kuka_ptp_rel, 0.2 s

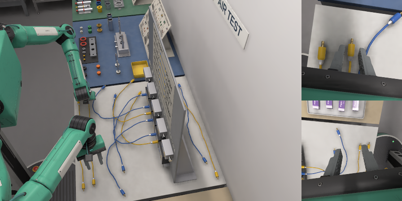R joints 102 71 -105 131 -97 91 -45, 433 -348 334, 5 -16 -99, -97 -25 -1, 40. L joints 53 40 -105 110 40 -101 169, 392 282 27, 4 57 -82, 100 -7 0, 28. Torso joints 831. Base. Camera 540 -935 1355, 13 64 -76, 98 -19 0

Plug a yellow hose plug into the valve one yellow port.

L: PTP_REL {A1 -0.49, A2 -0.40, A3 -0.19, A4 -1.03, A5 -0.49, A6 0.62, A7 -0.36}
